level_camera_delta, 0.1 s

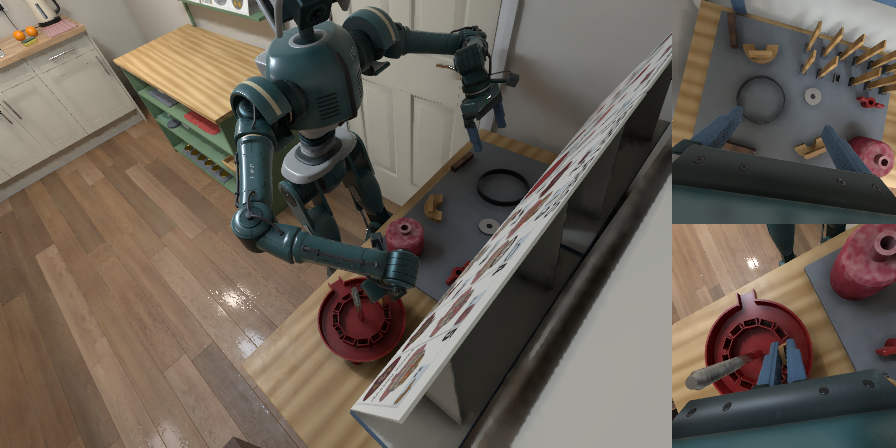R -18 745 412, -23 91 36, 85 0 53, 9. L 320 637 786, 30 91 -30, -70 0 -71, 110. Base. Camera 1701, -13 76 63, 99 16 0

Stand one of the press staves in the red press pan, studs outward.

R500500500500500500514 L500500500 B500500500
